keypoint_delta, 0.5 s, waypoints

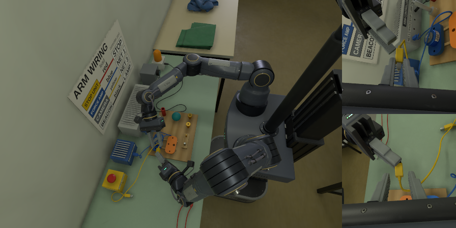R -133 800 332, 16 67 -73, -93 35 12, 33. L -125 819 283, -57 24 79, 34 94 -4, 13. Base. Camera 982, -7 85 52, 100 8 0

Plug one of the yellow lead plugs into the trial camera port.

R504516480501501502501500502 L500500500496488501504511500 B500500500
